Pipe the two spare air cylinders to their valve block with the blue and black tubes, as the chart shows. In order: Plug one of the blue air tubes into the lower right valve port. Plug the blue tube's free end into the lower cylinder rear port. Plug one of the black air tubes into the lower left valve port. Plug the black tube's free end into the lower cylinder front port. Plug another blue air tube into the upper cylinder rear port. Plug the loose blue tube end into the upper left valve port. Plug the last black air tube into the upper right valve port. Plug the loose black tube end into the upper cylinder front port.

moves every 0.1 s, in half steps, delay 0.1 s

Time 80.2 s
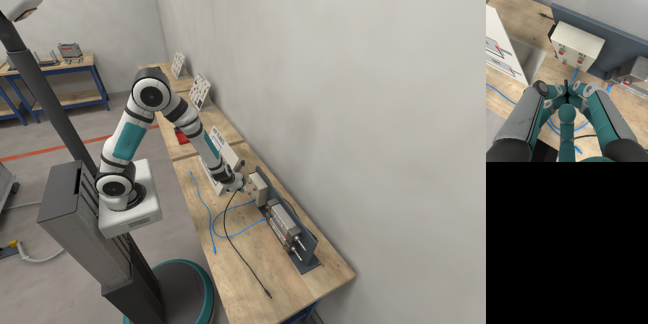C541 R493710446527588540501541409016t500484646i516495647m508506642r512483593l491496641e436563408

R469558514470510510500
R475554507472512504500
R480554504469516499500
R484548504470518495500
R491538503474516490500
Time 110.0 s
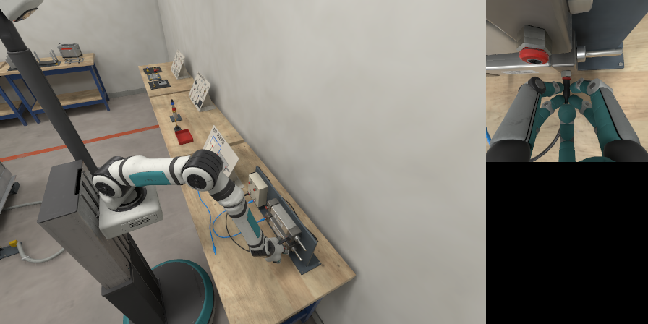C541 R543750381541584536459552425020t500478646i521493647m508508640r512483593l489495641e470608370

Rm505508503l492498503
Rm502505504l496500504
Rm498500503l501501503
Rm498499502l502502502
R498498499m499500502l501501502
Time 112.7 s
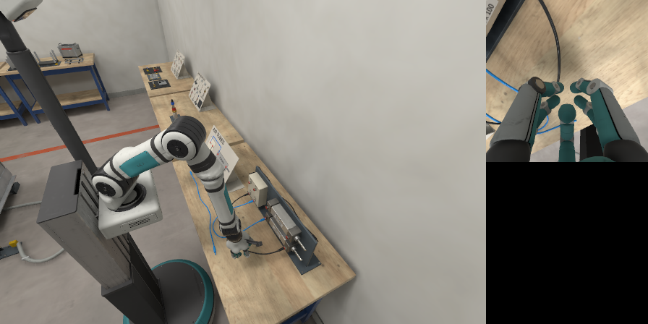C541 R500743379518598511407521471027t500478646i521493647m512517647r512483593l481493647e459584377

R499500510491524502500
R498500508494518500500
R496500505494514500500
R494500507494514500500
R492500506494516500500
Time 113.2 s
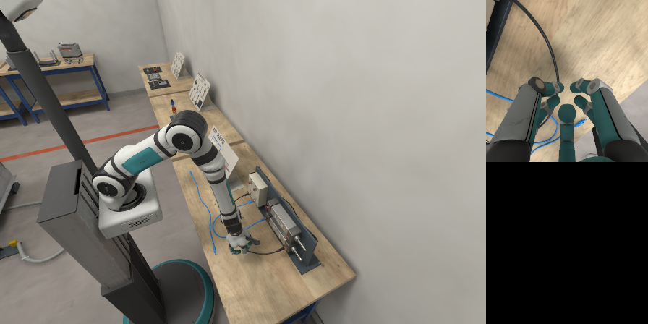C541 R500743381518598498402518490027t500478646i521493647m512517647r512483593l481493647e460584385

R492502506492518500500
R487504509490524499500
R482506511488530499500
R480508513487532496500
R480510513487532494500
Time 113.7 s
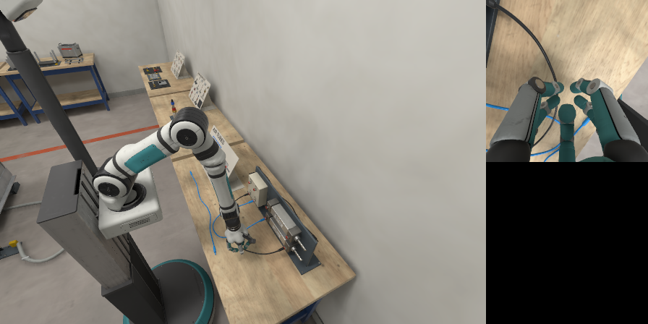C541 R497744383517598488402518508027t500478646i521493647m512517647r512483593l481493647e460585391

R480510513488532492500
R480510513488534490500
R481510513488532490500
R483508514490530491500
R484508512491528489500
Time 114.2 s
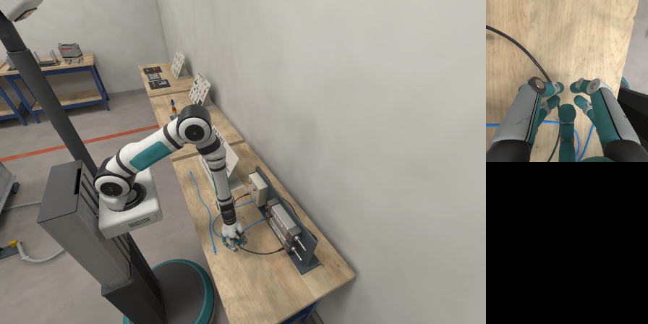C541 R492747386518594471410528534027t500478646i521493647m512517647r512483593l481493647e462588401

R486506511493524489500
R487506509494520492500
R490504505493514494500
R495500503497508497500
R498498499
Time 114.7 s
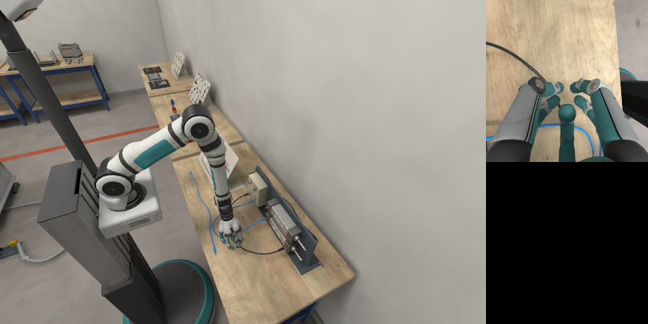C541 R489749389519590461422538549027t500478646i521493647m512517647r512483593l481493647e462592409

hold
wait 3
R499500498
hold
hold
hold
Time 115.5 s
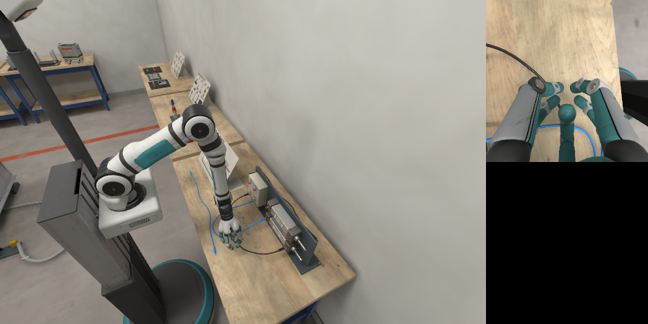C541 R489749389518590461422538550027t500478646i521493647m512517647r512483593l481493647e462592409

B497503500
B490511500
B482521500
R493496502 B475529501
B471533501
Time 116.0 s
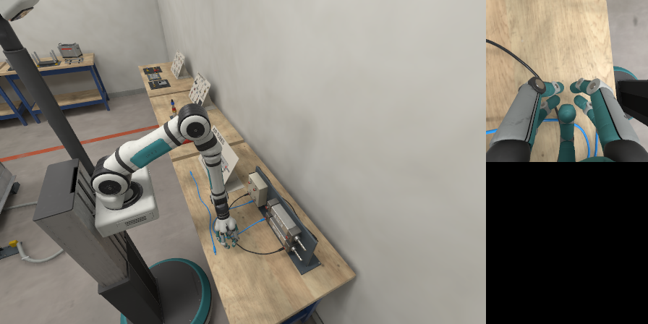C541 R480749393518590461422538550027t500478646i521493647m512517647r512483593l481493647e453592414

B471532501
B475527500
B483519500
B492509500
hold
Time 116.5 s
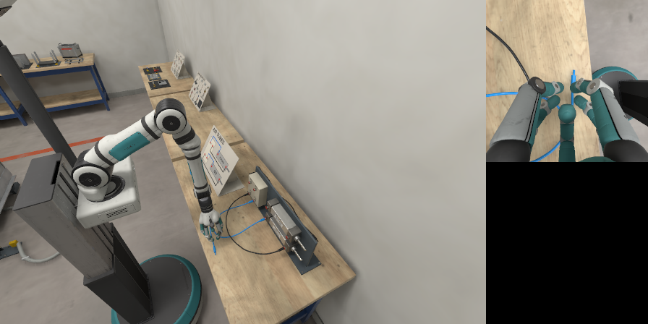C541 R464749400519590461422538550027t500478646i521493647m512517647r512483593l481493647e438592420

hold
hold
hold
hold
hold
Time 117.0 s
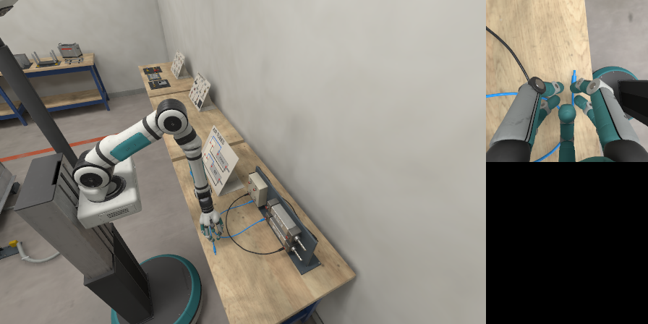C541 R465749400519590461422538550027t500478646i521493647m512517647r512483593l481493647e438592420

hold
hold
R492518498499502504500
R485534495498504506500
R483538495496504505500
R485530495496504505500
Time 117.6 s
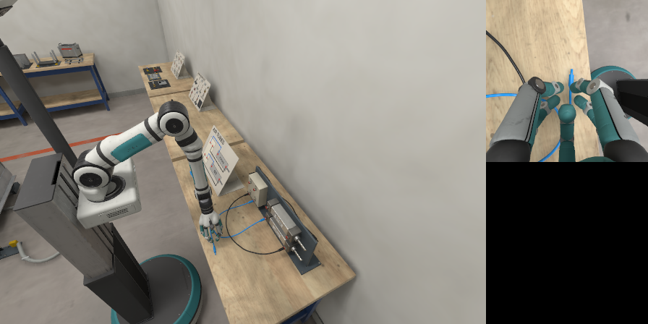C541 R463753399516590460422536551027t500478646i521493647m512517647r512483593l481493647e440595421

R492516498
R497504497
hold
hold
R507516477500506500500
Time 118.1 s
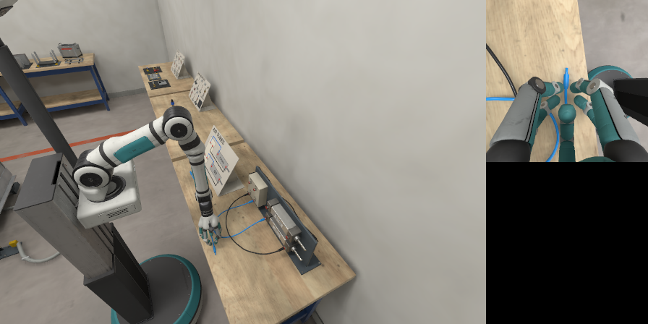C541 R462757399513590458422535552027t500478646i521493647m512517647r512483593l481493647e441600422

R514532460500512500500
R512530466
R506518485
R499512496501500498500
R499512498
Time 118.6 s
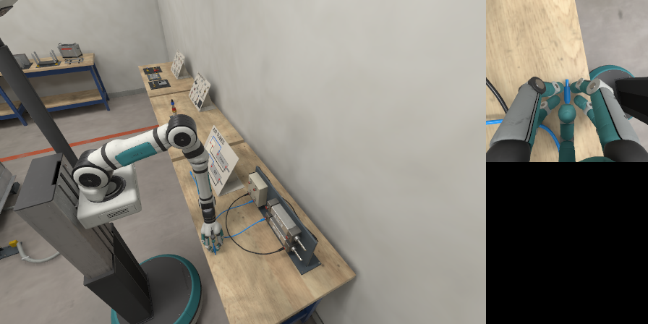C541 R464764393511590458425535556027t500478646i521493647m512517647r512483593l481493647e445606417

R499514498
R499514498
R498510499
Rm499502501l498502501
Rm498505502l496504502
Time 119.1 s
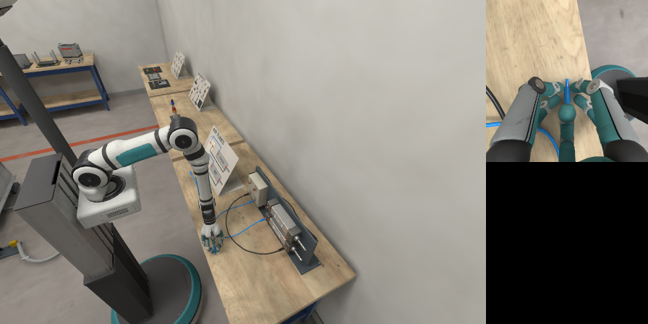C541 R464766393511590458425536556026t500478646i521493647m513514646r512483593l483492646e446608417

Rm496508503l494506503
Rt500504500i497501500m490497500l506508500
Rm487488490l515508490
Ri497501500m489489490l514507490
Rm495495495l506503495
Rm494496496l504505497
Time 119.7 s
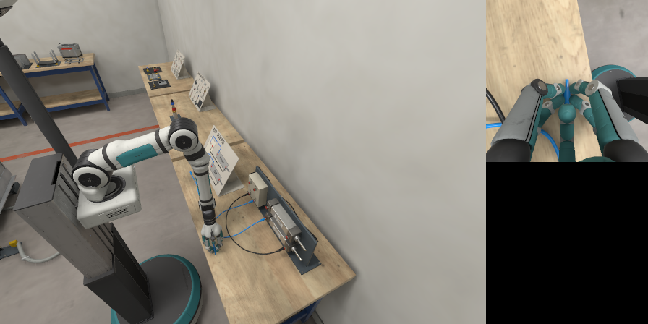C541 R464767393511590458425536556018t500481646i518494647m507509642r512483593l490495642e446609417

hold
Rt500501500m493495495
Rm493494495
hold
hold
